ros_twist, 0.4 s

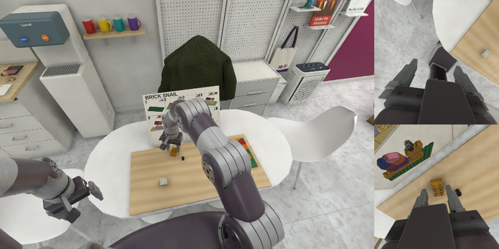R 529 -78 53, 0 0 -100, -46 -89 0, 48. L 265 263 238, 0 0 -100, 34 -94 0, 94. Base. Camera 18 -19 817, 64 -17 -75, -25 -97 0

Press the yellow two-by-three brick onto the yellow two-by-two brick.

right_twist: {linear: {x: 0.001, y: -0.004, z: 0.000}, angular: {x: 0.00, y: 0.00, z: 0.00}}
right_gripper: {position: 0.048}
left_twist: {linear: {x: 0.000, y: 0.000, z: 0.000}, angular: {x: 0.00, y: 0.00, z: 0.00}}
left_gripper: {position: 0.094}
cmd_vel: {linear: {x: 0.000, y: 0.000}, angular: {z: 0.000}}
